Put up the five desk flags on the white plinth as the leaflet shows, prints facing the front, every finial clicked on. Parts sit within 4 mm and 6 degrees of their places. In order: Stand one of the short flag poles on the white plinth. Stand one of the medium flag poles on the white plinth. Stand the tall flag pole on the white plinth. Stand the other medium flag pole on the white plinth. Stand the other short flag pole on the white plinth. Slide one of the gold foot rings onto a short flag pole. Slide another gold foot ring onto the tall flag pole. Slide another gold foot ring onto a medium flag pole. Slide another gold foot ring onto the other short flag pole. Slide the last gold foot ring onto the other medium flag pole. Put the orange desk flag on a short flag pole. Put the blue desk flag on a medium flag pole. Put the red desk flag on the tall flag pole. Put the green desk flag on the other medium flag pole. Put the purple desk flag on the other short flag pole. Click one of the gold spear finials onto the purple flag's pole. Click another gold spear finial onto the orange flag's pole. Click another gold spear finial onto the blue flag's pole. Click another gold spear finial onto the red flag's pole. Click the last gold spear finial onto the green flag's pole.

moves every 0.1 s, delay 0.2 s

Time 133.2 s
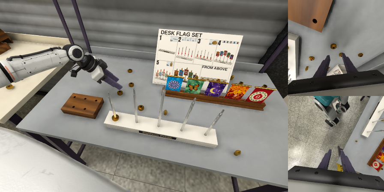C547 R608556244499600501492499600038e628522180 L470621383551583524461497592051e392553306 E525548

L501499500
L500500500
L500500500
hold
hold
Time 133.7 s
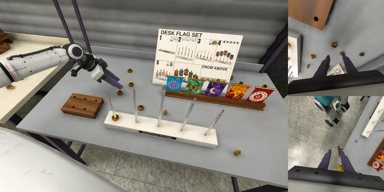C547 R608556244499600501492499600038e628522180 L471620383552582522461500592051e393553307 E525548

L500506500500500499500
L500514500
L500520500
L500522500
L500520500
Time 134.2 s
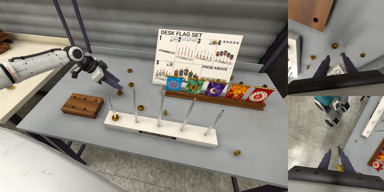C547 R608556244499600501492499600038e628522180 L471623383553582522461500592051e393555307 E525548

L500517500
L500513500
L501510500
L500507500
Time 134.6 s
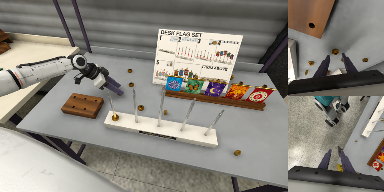C547 R608556244499600501492499600038e628522180 L470632383553582522461501592051e395558307 E525548

L499504500
L500502500
hold
L500500500
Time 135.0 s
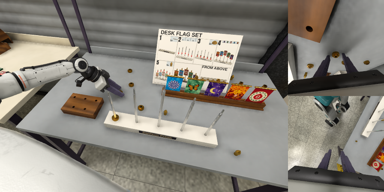C547 R608556244499600501492499600038e628522180 L471635383553582522461501592051e396560307 E525548

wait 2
L499500500500501500490
L498500500500501500460
L499500500500500500460
L500500500500500500460
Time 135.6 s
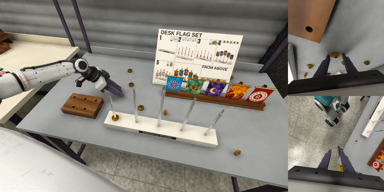C547 R608556244499600501492499600038e628522180 L470635383553582522462500592051e396560307 E525548

L500500500
L500500500500500500463
hold
hold
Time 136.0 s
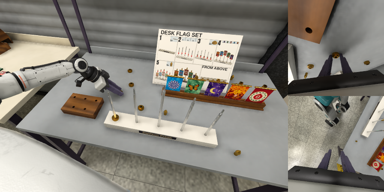C547 R608556244499600501492499600038e628522180 L470635383553582521462501593031e396560307 E525548

hold
L500494500
L500487500
L500478500
L500470499
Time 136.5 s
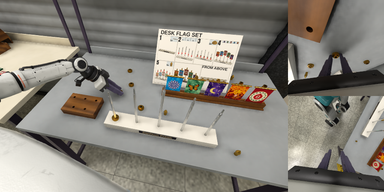C547 R608556244499600501492499600038e628522180 L470634383553582522462500592030e395559307 E525548

L501460498500498500500
L504454497500495500500
L506453495500495500500
L506454494500495499500
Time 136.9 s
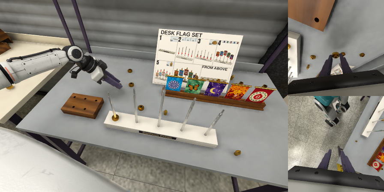C547 R608556244499600501492499600038e628522180 L470619382552582523459500591030e392554306 E525548

L506453493500495499500
L506452491500495500500
L509453489500494500500e498486501
L513456486499492500500e500488503
